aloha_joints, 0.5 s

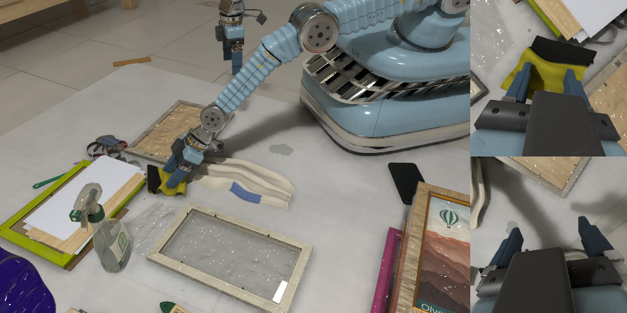R joints -30 56 -23 99 -1 33 16, 525 -72 231, 0 0 -100, 0 -100 0, 94. L joints -2 99 -21 39 -28 4 32, 773 159 28, 63 0 -78, 0 -100 0, 55. Torso joints 55. Camera 792 954 730, -20 -75 -64, -96 27 -1
[-0.028, 1.734, -0.375, 0.688, -0.486, 0.073, 0.563, 0.59, -0.531, 0.974, -0.406, 1.723, -0.010, 0.583, 0.286, 1.00, 0.055]

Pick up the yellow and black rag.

[-0.012, 1.759, -0.359, 0.644, -0.490, 0.088, 0.549, 0.59, -0.531, 0.975, -0.406, 1.722, -0.010, 0.584, 0.286, 1.00, 0.055]
